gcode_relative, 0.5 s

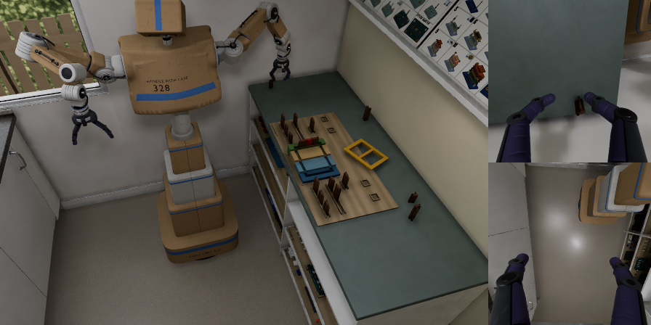R 254 -381 339, 0 0 -100, 0 100 0, 126, tips 0 -74 146, 0 74 147. L -247 630 127, -11 2 -99, -11 -99 -1, 46, tips 0 31 146, 0 -31 146. Base. Camera 1522 -65 1390, -67 18 -72, 26 96 -1

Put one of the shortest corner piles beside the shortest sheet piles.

T1 G91 G1 X-0.7 Y0.0 Z0.1
T2 G91 G1 X-75.2 Y-16.2 Z-40.0 A-0.4 B1.0 C12.5 S46.0
